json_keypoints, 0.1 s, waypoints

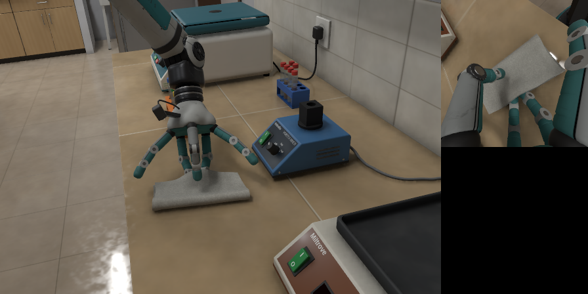R 485 -349 24, -50 -37 -79, 63 46 -62, 24, tips 0 -40 147, 111 -36 130, 7 7 147, -7 7 147, -111 -36 130. Camera -48 -742 459, 74 46 -49, 50 -86 -6
{"arm": {"points": [544.4, -304.9, 118.6, 470.9, -359.1, 37.7, 498.8, -338.7, 10.6], "thumb": [0.0, -40.3, 146.5], "index": [111.0, -36.1, 129.7], "middle": [6.5, 7.0, 147.4], "ring": [-6.8, 7.3, 147.5], "little": [-111.0, -36.1, 129.7]}}

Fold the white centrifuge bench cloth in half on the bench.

{"arm": {"points": [544.1, -304.3, 118.7, 471.1, -358.9, 37.7, 498.8, -338.4, 10.7], "thumb": [0.0, -44.6, 146.8], "index": [111.1, -35.6, 129.7], "middle": [4.4, 6.3, 146.5], "ring": [-4.2, 6.4, 146.5], "little": [-111.1, -35.6, 129.7]}}
